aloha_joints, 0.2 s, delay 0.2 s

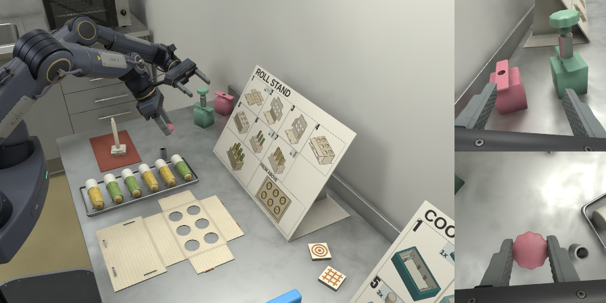R joints -36 62 10 70 -53 57 -100, 549 133 951, 41 -7 -91, -17 -99 0, 36. L joints 35 61 4 47 57 74 47, 676 360 967, 54 -79 -28, -83 -47 -29, 74. Torso joints 530. Base. Camera 537 -944 1610, 15 80 -58, 98 -19 -1
[0.617, 1.065, 0.070, 0.817, 0.992, 1.298, 0.829, 0.67, -0.626, 1.085, 0.182, 1.227, -0.932, 1.000, -1.751, 0.33, 0.530, 0.000, 0.000, 0.000]

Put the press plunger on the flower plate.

[0.595, 1.186, 0.057, 0.654, 1.041, 1.256, 1.124, 0.67, -0.635, 1.154, 0.163, 1.227, -0.955, 0.941, -1.706, 0.29, 0.530, 0.000, 0.000, 0.000]
